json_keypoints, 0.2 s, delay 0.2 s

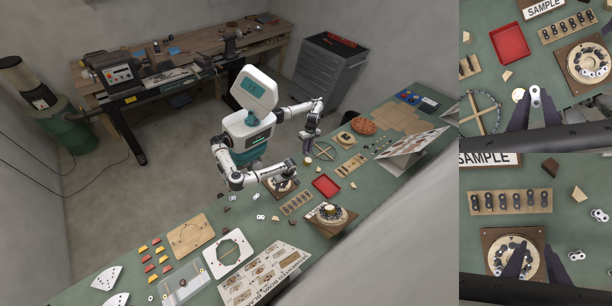R 427 -15 966, 0 0 -100, -18 -98 0, 39. L 339 279 1040, 26 -7 -96, -26 -97 0, 23. Base. Camera 757 -598 2095, -52 32 -79, 54 84 -1
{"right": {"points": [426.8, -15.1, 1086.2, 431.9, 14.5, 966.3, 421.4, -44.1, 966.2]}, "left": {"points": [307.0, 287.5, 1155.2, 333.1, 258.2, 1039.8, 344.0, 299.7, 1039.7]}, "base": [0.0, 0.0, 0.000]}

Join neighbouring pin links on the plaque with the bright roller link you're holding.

{"right": {"points": [442.3, -59.7, 1084.6, 440.2, -30.6, 964.5, 445.3, -89.9, 964.7]}, "left": {"points": [315.2, 241.8, 1141.7, 341.9, 214.4, 1026.4, 351.7, 251.1, 1026.2]}, "base": [0.0, 0.1, 0.000]}
